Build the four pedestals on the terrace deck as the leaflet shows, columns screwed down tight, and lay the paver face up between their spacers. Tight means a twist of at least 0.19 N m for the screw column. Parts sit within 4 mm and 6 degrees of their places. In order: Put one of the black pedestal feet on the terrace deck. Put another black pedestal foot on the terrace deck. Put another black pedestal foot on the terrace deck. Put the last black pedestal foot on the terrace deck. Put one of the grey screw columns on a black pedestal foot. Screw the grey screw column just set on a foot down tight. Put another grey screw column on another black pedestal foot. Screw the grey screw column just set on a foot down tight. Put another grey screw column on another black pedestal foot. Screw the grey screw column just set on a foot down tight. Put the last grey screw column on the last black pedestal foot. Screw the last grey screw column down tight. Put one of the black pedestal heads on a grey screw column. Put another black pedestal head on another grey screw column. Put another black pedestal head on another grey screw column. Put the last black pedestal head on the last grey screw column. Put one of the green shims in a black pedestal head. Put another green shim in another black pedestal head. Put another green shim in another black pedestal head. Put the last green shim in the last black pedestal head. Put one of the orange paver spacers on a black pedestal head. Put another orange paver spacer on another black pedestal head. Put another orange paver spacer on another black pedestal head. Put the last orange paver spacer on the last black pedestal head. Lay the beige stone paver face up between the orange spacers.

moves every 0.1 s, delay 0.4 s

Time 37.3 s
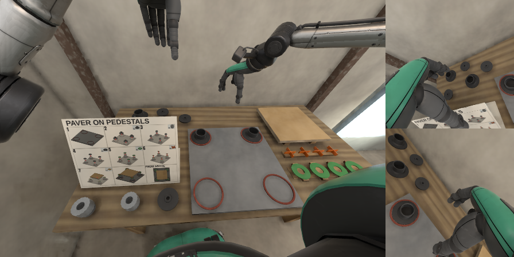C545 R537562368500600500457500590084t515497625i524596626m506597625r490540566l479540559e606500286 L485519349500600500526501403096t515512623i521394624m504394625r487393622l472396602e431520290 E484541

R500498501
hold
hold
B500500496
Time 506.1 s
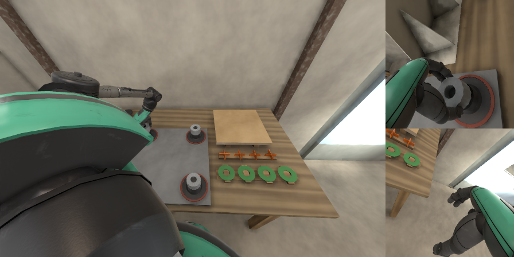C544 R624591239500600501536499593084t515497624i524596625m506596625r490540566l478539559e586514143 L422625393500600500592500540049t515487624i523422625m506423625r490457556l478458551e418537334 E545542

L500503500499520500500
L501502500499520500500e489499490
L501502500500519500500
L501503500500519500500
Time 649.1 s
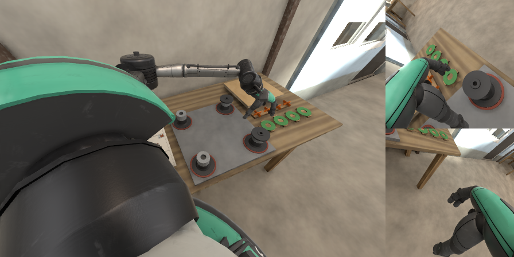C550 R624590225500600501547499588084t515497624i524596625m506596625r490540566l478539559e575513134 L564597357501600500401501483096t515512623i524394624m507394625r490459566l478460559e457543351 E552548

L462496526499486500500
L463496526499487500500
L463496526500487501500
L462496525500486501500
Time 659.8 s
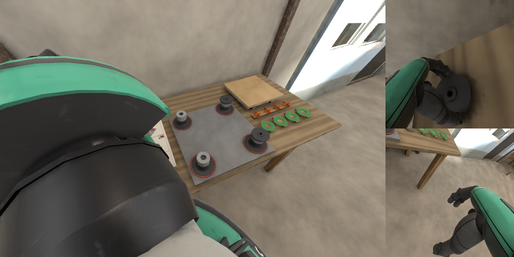C550 R624591225500600501547499588084t515497624i524596625m506596625r490540566l478539559e575513134 L369643368500600500575500566075t515499625i524409625m506408625r490459562l479460556e413534331 E552548

hold
L500497500r499499498l500499498
L500494500
L500488499
L500483499
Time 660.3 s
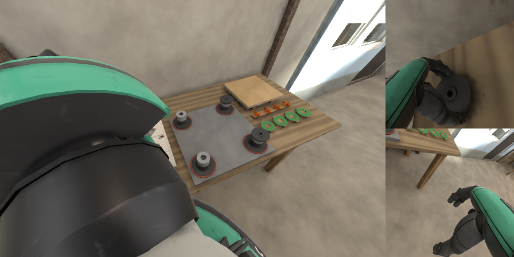C550 R624591225500600501547499588084t515497624i524596625m506596625r490540566l478539559e575513134 L369643368500600500575500566075t515499624i524409625m506408625r490459558l479460553e413534331 E552548

L499475500
L499469500
L499463499500501500500
L500459499500503500500
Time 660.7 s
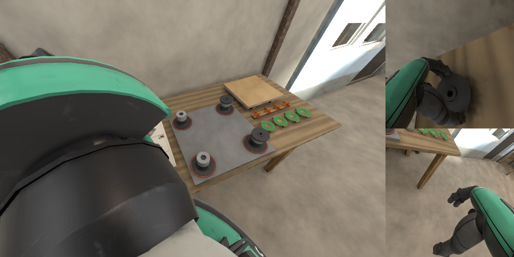C550 R624591225500600501547499588084t515497624i524596625m506596625r490540566l478539559e575513134 L369641368500600500575500566075t515499624i524409625m506408625r490458556l478459551e411532329 E552548

L501456499500504500500
L502456500500504500500
L507462503499505500500
L513469506499506500500
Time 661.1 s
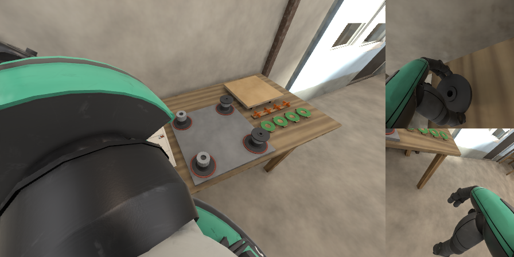C550 R624591225500600501547499588084t515497624i524596625m506596625r490540566l478539559e575513134 L369628368500600500576500565075t515499624i524409625m506408625r490458556l478459551e405525321 E552548

L521478510500507499500
L527484514500508499500
L533491518500508500500
L538495521500509500500
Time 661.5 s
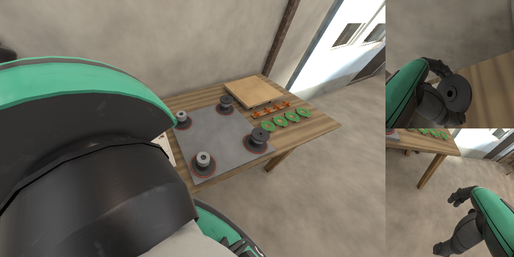C550 R624591226500600501547499588084t515497624i524596625m506596625r490540566l478539559e575513134 L370610368499600500580500560075t515499624i524409625m506408625r490458556l478459551e401516313 E552548

L540496521500510500500
L540496521500509500500
L541496520500509500500
L542497519500509499500
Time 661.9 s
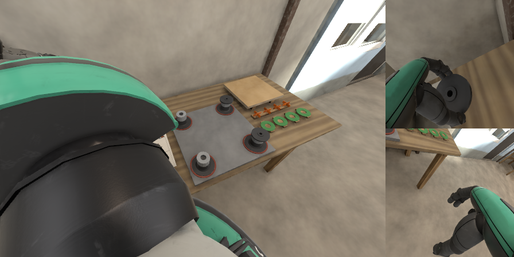C550 R624591225500600501547499588084t515497624i524596625m506596625r490540566l478539559e575513134 L381602374500600500586500551075t515499624i524409625m506408625r490458556l478459551e402513313 E552548

L540496519500510499500
L538495519500510500500
L539497517500509500500
L541499515500509500500
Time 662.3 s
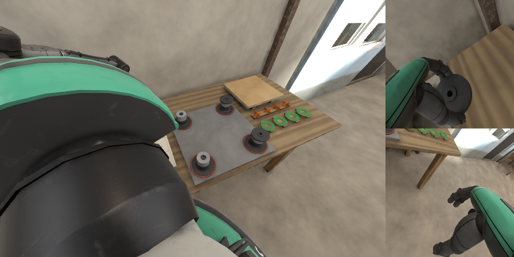C550 R624591225500600501547499588084t515497624i524596625m506596625r490540566l478539559e575513134 L398601383499600500592500539075t515499624i524409625m506408625r490458556l478459551e405514319 E552548

L543500511500509500500e510514514
L544500507500509500500
L544502504500508500500
L545503501500508500500
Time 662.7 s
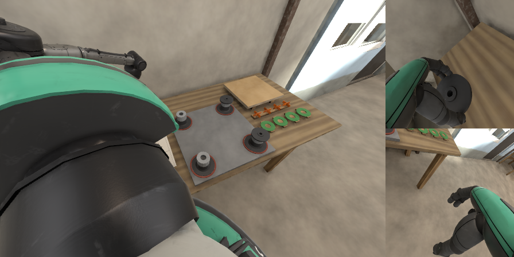C550 R624591225500600501547499588084t515497624i524596625m506596625r490540566l478539559e575513134 L415599390500600500597500525075t515499624i524409625m506408625r490458556l478459551e409517325 E552548

L544504500500508499500
L544504499500509499500
L545504499501509500500
L545504500500508500500t502484500i498509500r500499500
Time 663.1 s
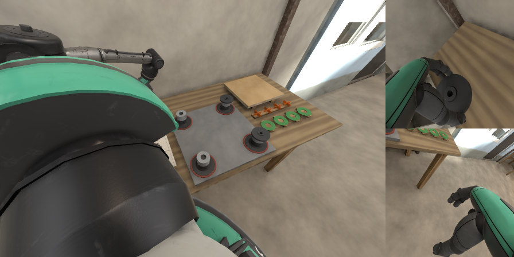C550 R624590225500600501547499588084t515497624i524596625m506596625r490540566l478539559e575513134 L434599393499600500599501512075t515499624i524409625m506408625r490458556l478459551e414522331 E552548

L545503500500508500500
L544504499500508500500
L538509499500507500500
L529515500500506499500
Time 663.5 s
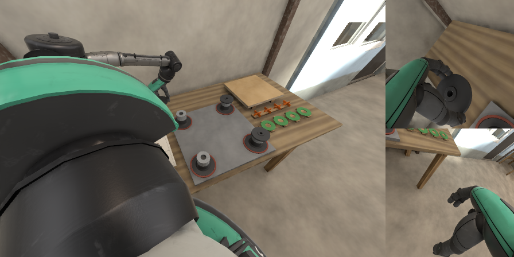C550 R624590225500600501547499588084t515497624i524596625m506596625r490540566l478539559e575513134 L453601393500600500600500500075t515499624i524409625m506408625r490458556l478459551e420527338 E552548

L517522500
L507526500
L501525501t499484501
L499520501
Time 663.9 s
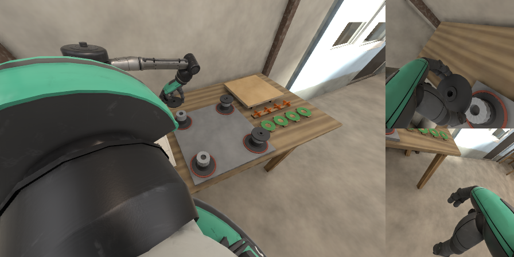C550 R624590225500600501547499588084t515497624i524596625m506596625r490540566l478539559e575513134 L471603393499600500599501488075t516499624i523409625m506408625r490457556l478459551e430534343 E552548

L499514500
L499508500
L499503500
hold
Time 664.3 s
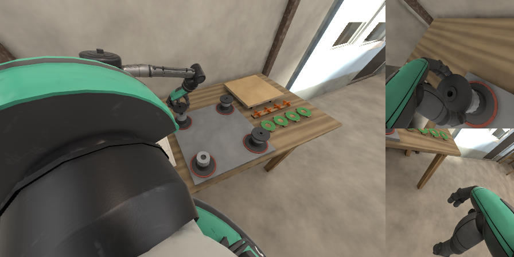C550 R624590225500600501547499588084t515497624i524596625m506596625r490540566l478539559e575513134 L476613393500600500599500485075t516499624i523409625m506408625r490457556l478459551e434538345 E552548

L500500500500501500500
hold
hold
hold
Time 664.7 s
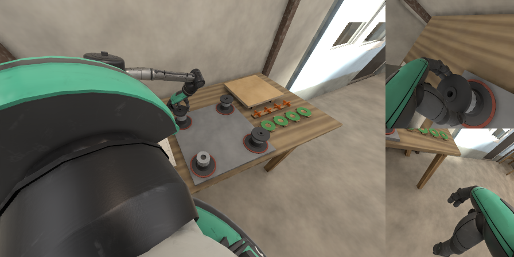C550 R624590225500600501547499588084t515497624i524596625m506596625r490540566l478539559e575513134 L476618393500600500599500486075t515499625i523409625m506408625r490457556l478459551e435540346 E552548

hold
L501501499499500500500
L502502499498500499500
L502504499498500499500
L501505500
L500505500
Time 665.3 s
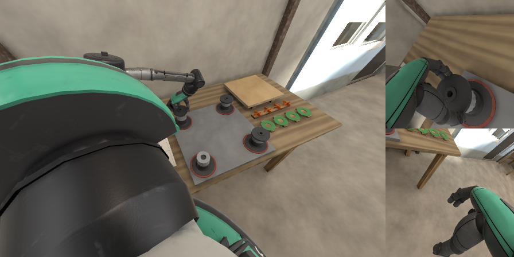C550 R624590225500600501547499588084t515497624i524596625m506596625r490540566l478539559e575513134 L476618393500600500599500485075t515499625i523409625m506408625r490457556l478459551e435540346 E552548

L500505500
L501506500
L501506500
L500504500
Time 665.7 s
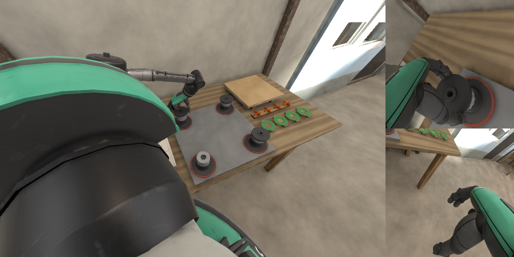C550 R624590225500600501547499588084t515497624i524596625m506596625r490540566l478539559e575513134 L476620393501600498599499485075t515499625i523409625m506408625r490457556l478459551e436540346 E552548

L500503500
hold
L500502499
Lt499485500m501507500
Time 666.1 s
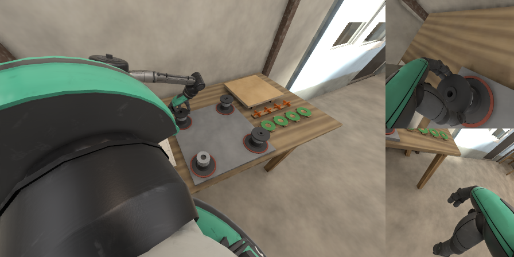C550 R624590225500600501547499588084t515497624i524596625m506596625r490540566l478539559e575513134 L477622393501600497599499485075t515499625i523409625m506408625r490457556l478459551e437541346 E552548

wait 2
L500501500t500492500i500504500m500504500
Lt500500501i500499500m499500500
L500500500t500501500m500499500
L500499500t500501500i500498500m500498500
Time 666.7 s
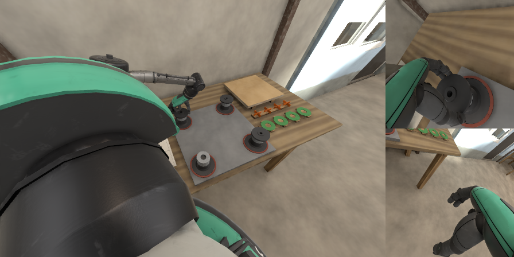C550 R624590225500600501547499588084t515497624i524596625m506596625r490540566l478539559e575513134 L476622393501600498599499485075t515499624i523409625m506408625r490457556l478459551e437542346 E552548

Lt500501500i500498500m500498500
Lt500502500i500497500m500497500
Lt500508499i500490500m500492500r500501502l500500502
Lt500510498i500488499m500488500r500502506l500501503
Lt500508499r500501505l501502506
hold
Lr500500502l500500503
Lr500500502l500500502
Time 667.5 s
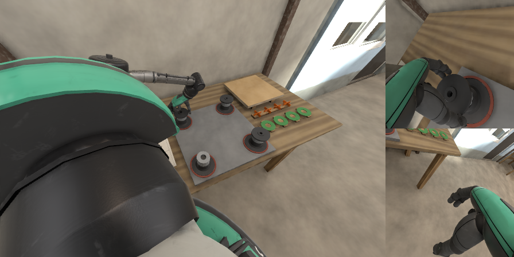C550 R624590225500600501547499588084t515497624i524596625m506596625r490540566l478539559e575513134 L477622393501600498599499485091t515506624i524400625m506401625r490458557l478459552e437542346 E552548

Lr500500502l500500502
Lr500500502l501501502
hold
Lr500501501
Lr500501501
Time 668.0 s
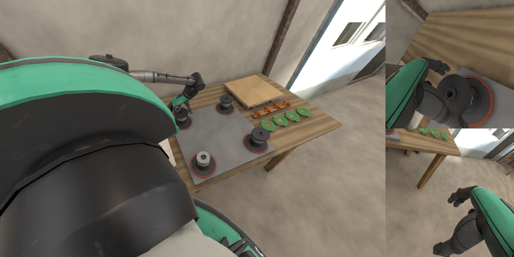C550 R624590225500600501547499588084t515497624i524596625m506596625r490540566l478539559e575513134 L477622393501600498599499485096t515512623i524394624m506394625r490459563l478460558e437542346 E552548

hold
Lr500500501
L500497500
L500494500
L500489499
L500484499
L500477498501500500500
L500472498501500501500
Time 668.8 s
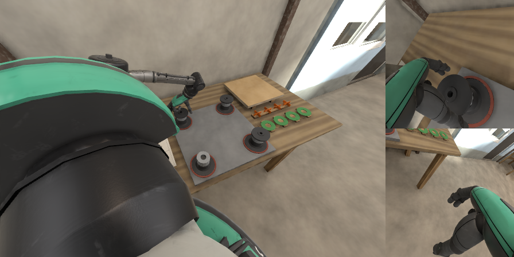C550 R624590225500600501547499588084t515497624i524596625m506596625r490540566l478539559e575513134 L477622393501600498599499485096t515512623i524394624m506394625r490460566l479461559e437541346 E552548

L502469497501501501500
L506468495501503501500
L511472492501507501500
L517479490500510500500
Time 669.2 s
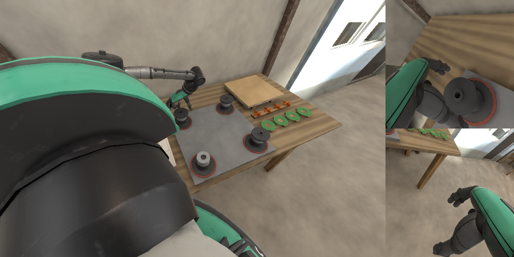C550 R624590225500600501547499588084t515497624i524596625m506596625r490540566l478539559e575513134 L477614392501600499599499485096t515512623i524394624m506394625r490460566l479461559e435539345 E552548

L523486487500513500500
L526492485500515500500
L527495484500517500500
L527496484500517500500e507500503
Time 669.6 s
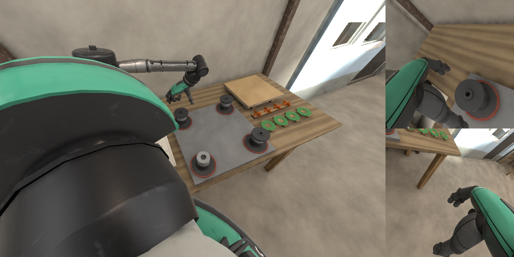C550 R624590225500600501547499588084t515497624i524596625m506596625r490540566l478539559e575513134 L480601390500600500597500477096t515512623i524394624m506393625r490460566l479461559e432536345 E552548

L527496484500517500500
L527496484500517500500
L527497484499517500500
L528495485500517500500
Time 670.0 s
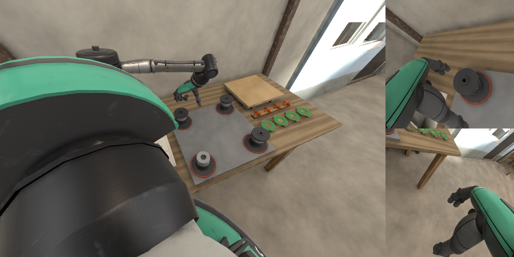C550 R624590225500600501547499588084t515497624i524596625m506596625r490540566l478539559e575513134 L491598383500600500590500456096t515512623i524394624m506393625r490460566l479461559e434536345 E552548

L528495485500517500500
L528495485500517500500
L528495485500517499500
L528496484500516499500
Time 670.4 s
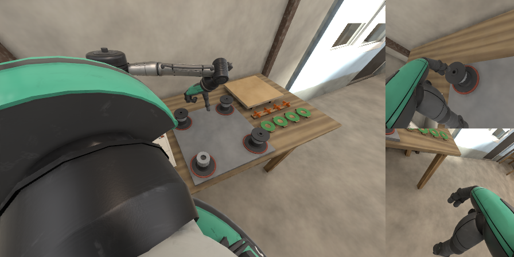C550 R624591225500600501547499588084t515497624i524596625m506596625r490540566l478539559e575513134 L503597377500600500576500435096t515512623i524394624m506393625r490460566l479461559e438538347 E552548

L528496483500516500500e515502505
L528496483500517500500
L528495484500517500500
L527494484500516500500
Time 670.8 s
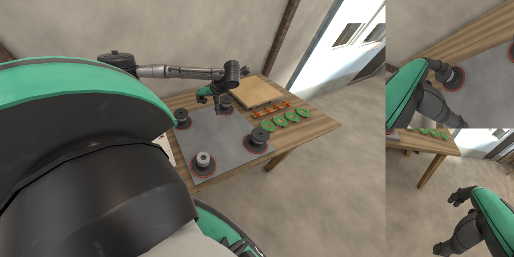C550 R624591225500600501547499588084t515497624i524596625m506596625r490540566l478539559e575513134 L515595370500600500557500418096t515512623i524394624m506393625r490460566l479461559e444541349 E552548

L524495485499515500500
L521497486499513499500
L517497489500511499500
L513497492500509500500
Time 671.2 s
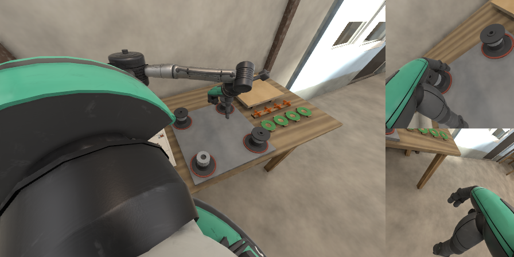C550 R624590225500600501547499588084t515497624i524596625m506596625r490540566l478539559e574513134 L526592363499600501535501406096t515512623i524394624m506393625r490460566l479461559e450541350 E552548

L508498495500506500500
L505499497500503499500
hold
L501499499500501500500
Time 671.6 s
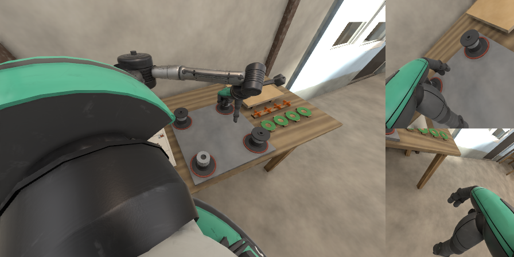C550 R624590225500600501547499588084t515497624i524596625m506596625r490540566l478539559e575513134 L535590357500600500517500402096t515512623i524394624m506393625r490460566l479461559e456542351 E552548

hold
L500500500
hold
hold
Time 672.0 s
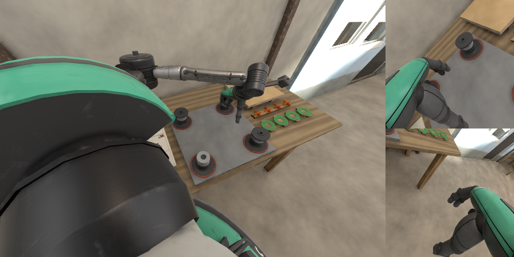C550 R624590225500600501547499588084t515497624i524596625m506596625r490540566l478539559e575513134 L537590356500600500513500401096t515512623i524394624m506393625r490460566l479461559e457542351 E552548

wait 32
B502499502
B506495507
B513489515
L502501500 B520484522
L504501500 B527479529
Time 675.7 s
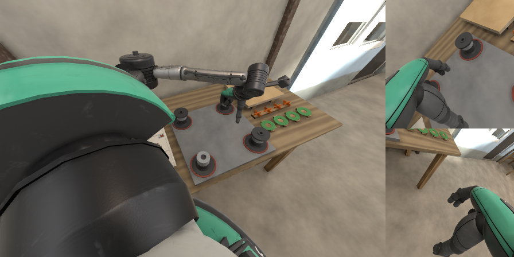C550 R624590225500600501547499588084t515497624i524596625m506596625r490540566l478539559e575513134 L537590356500600500513500401096t515512623i524394624m506393625r490460566l479461559e457542351 E552548

B532475535
B537472540
B540471543
L500500501 B543469546
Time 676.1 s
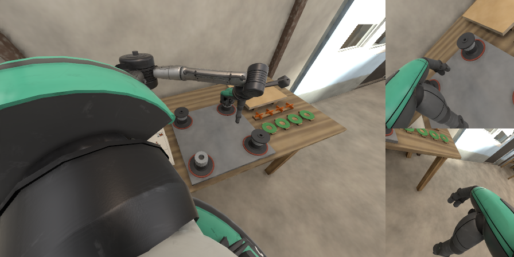C550 R624589225500600501547499588084t515497624i524596625m506596625r490540566l478539559e573513134 L537590356500600500513500401096t515512623i524394624m506393625r490460566l479461559e457542352 E552548

B544467547
B543467547
B542469546
B540470543
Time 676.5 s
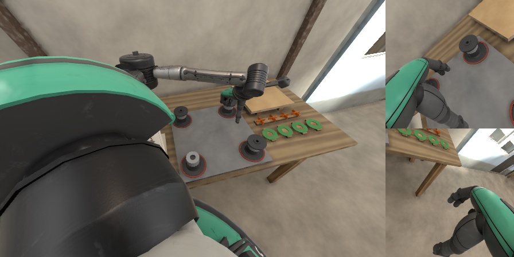C550 R624590225500600501547499588084t515497624i524596625m506596625r490540566l478539559e570513133 L537590356500600500513500401096t515512623i524394624m506393625r490460566l479461559e456543352 E552548

B536473539
B531476534
B526480528
B519485521
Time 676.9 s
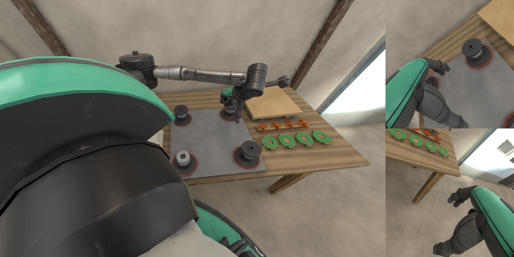C550 R624590225500600501547499588084t515497624i524596625m506596625r490540566l478539559e570513133 L537590356500600500513500401096t515512623i524394624m506393625r490460566l479461559e456542352 E552548

B512491514
B505495507
B502497506
B503495513
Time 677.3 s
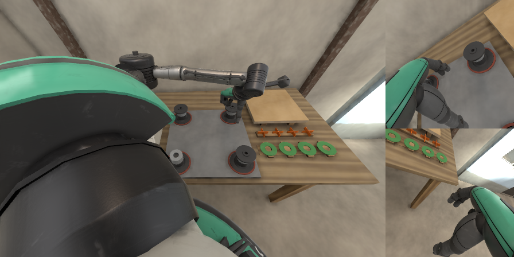C550 R624590225500600501547499588084t515497624i524596625m506596625r490540566l478539559e572513133 L537590356500600500513500401096t515512623i524394624m506393625r490460566l479461559e456542351 E552548

B506491524
B508487535
B510484544
B512481553
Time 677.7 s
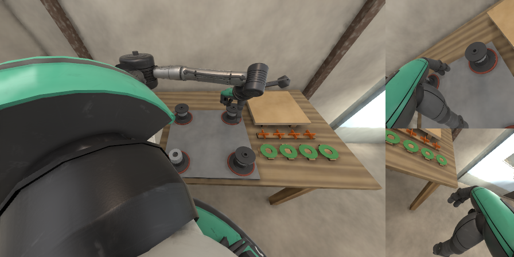C550 R624590225500600501547499588084t515497624i524596625m506596625r490540566l478539559e574513134 L537590356500600500513500401096t515512623i524394624m506393625r490460566l479461559e458542351 E552548

B514478562
B516476569
B518474574
B519472578
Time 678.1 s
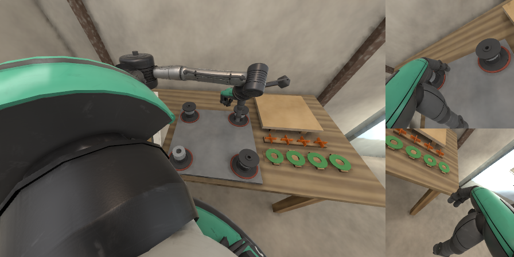C550 R624590225500600501547499588084t515497624i524596625m506596625r490540566l478539559e571513133 L537590356500600500513500401096t515512623i524394624m506393625r490460566l479461559e458542352 E552548

B520471580
B520471581
B519472580
B518472578
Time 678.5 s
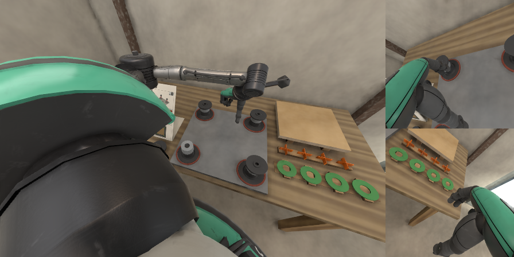C550 R624590225500600501547499588084t515497624i524596625m506596625r490540566l478539559e570513133 L537590356500600500513500401096t515512623i524394624m506393625r490460566l479461559e459542353 E552548

B518473574
B517475569
B515478562
B512481554
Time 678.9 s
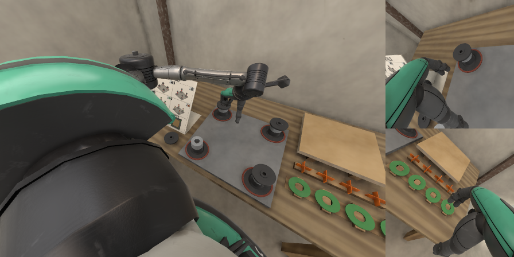C550 R624590225500600501547499588084t515497624i524596625m506596625r490540566l478539559e570513133 L537590356500600500513500401096t515512623i524394624m506393625r490460566l479461559e458542353 E552548

B510484545
B508487536
B506491525
B503495514
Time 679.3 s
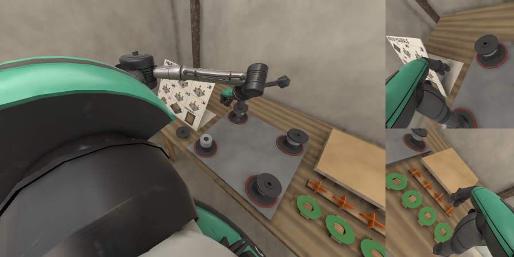C550 R624590225500600501547499588084t515497624i524596625m506596625r490540566l478539559e571513133 L537590356500600500513500401096t515512623i524394624m506393625r490460566l479461559e457542352 E552548

hold
hold
hold
hold
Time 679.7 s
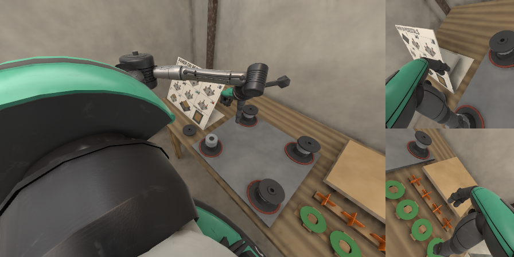C550 R624590225500600501547499588084t515497624i524596625m506596625r490540566l478539559e574513134 L537590356500600500513500401096t515512623i524394624m506393625r490460566l479461559e457542351 E552548

hold
hold
hold
hold
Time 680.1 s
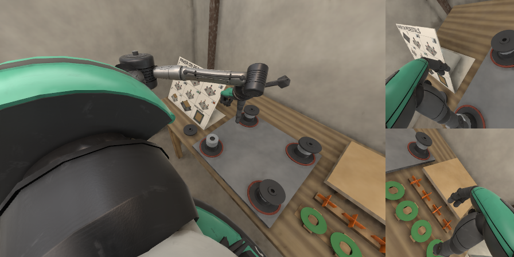C550 R624590225500600501547499588084t515497624i524596625m506596625r490540566l478539559e575513134 L537590356500600500513500401096t515512623i524394624m506393625r490460566l479461559e457542351 E552548

hold
hold
E493501
E473504
E441508
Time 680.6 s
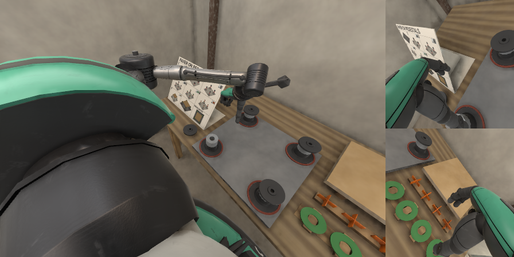C550 R624590225500600501547499588084t515497624i524596625m506596625r490540566l478539559e575513134 L537590356500600500513500401096t515512623i524394624m506393625r490460566l479461559e457542351 E552548

E407513
E381516
E368518
E370518
E387515
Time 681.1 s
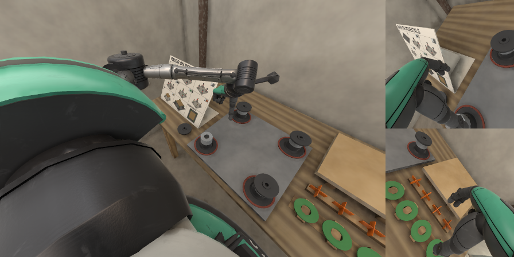C551 R624590237500600501538499592084t515497624i524596625m506596625r490540566l478539559e584512142 L525590359500600500522500402096t515512623i524394624m506393625r490460566l479461559e446542347 E547549

E417511
hold
hold
hold
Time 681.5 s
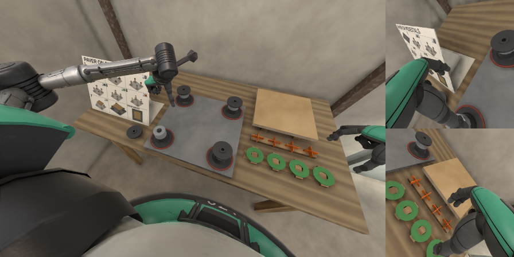C556 R606588302499600501487499599084t515497624i524596625m506596625r490540566l478539559e619511199 L459589358500600500568500427096t515512623i524394624m506393625r490460566l479461559e397541307 E517553

hold
hold
hold
hold
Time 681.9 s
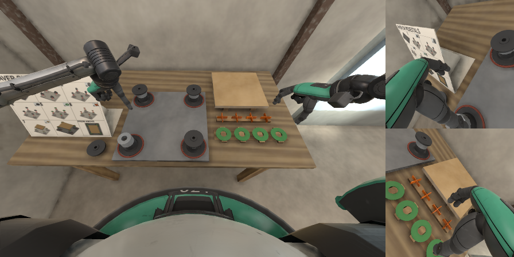C558 R583588330499600501460499592084t515497624i524596625m506596625r490540566l478539559e625511235 L427588343500600500586500448096t515512623i524394624m506393625r490460566l479461559e381541277 E500555

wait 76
L498501499500499500500
L495502497500498500500
L490505493500497500500
L485507490500496500500
L480509487500494500500
L475511485500492500500
